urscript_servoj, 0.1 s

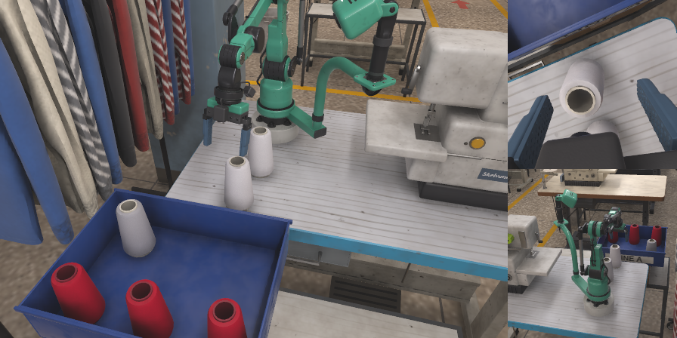R joints -40 5 106 -2 77 7, 271 219 174, 19 12 -97, 54 -84 1, 76. Camera 537 800 610, -39 -68 -62, -86 50 -1
servoj([-0.6979, 0.0792, 1.8481, -0.0340, 1.3447, 0.1256])
rq_move(2)

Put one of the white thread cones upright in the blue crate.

servoj([-0.7527, 0.0156, 1.9275, -0.0251, 1.3689, 0.1169])
